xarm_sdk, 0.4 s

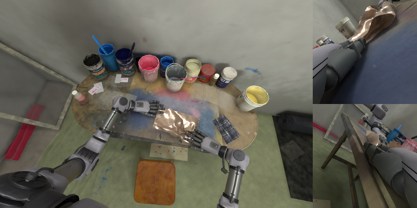R 404 -155 457, 5 39 -92, 11 92 39, 30, tips 56 104 74, 30 143 97, 5 154 102, -20 145 97, -44 122 85. L 470 189 456, 17 -35 -92, -38 84 -39, 30, tips 55 -104 74, 30 -144 96, 5 -154 101, -20 -145 98, -44 -122 85. Base. Camera 216 25 1248, 39 18 -91, 42 -91 0
right.set_servo_cartesian([404.5, -155.3, 456.7, 157.1, 0.4, 173.2])
right.set_gripper_position(263)
right.move_thumb(55.6, 103.6, 74.3)
right.move_index(30.3, 143.1, 96.8)
right.move_middle(5.0, 153.6, 101.7)
right.move_ring(-20.1, 144.9, 97.4)
right.move_little(-44.3, 122.0, 85.4)
left.set_servo_cartesian([469.5, 189.1, 455.6, -157.2, 0.6, -155.3])
left.set_gripper_position(267)
left.move_thumb(55.2, -103.7, 74.0)
left.move_index(30.4, -144.0, 95.9)
left.move_middle(5.0, -153.7, 101.2)
left.move_ring(-20.1, -144.8, 97.9)
left.move_little(-44.2, -121.8, 85.4)
base.move(0.0, 0.0, 0.0)

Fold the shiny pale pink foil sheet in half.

right.set_servo_cartesian([400.7, -174.5, 471.0, 159.1, 0.0, 173.1])
right.set_gripper_position(197)
right.move_thumb(55.7, 103.6, 74.3)
right.move_index(30.1, 141.2, 97.8)
right.move_middle(5.0, 141.5, 113.5)
right.move_ring(-20.1, 144.3, 97.0)
right.move_little(-44.4, 121.8, 85.6)
left.set_servo_cartesian([467.4, 190.9, 452.5, -158.1, 0.2, -155.0])
left.set_gripper_position(134)
left.move_index(30.4, -142.3, 97.8)
left.move_middle(5.0, -146.7, 109.1)
left.move_ring(-20.1, -141.5, 101.3)
left.move_little(-44.5, -121.1, 86.2)
base.move(0.2, 0.0, 0.0)
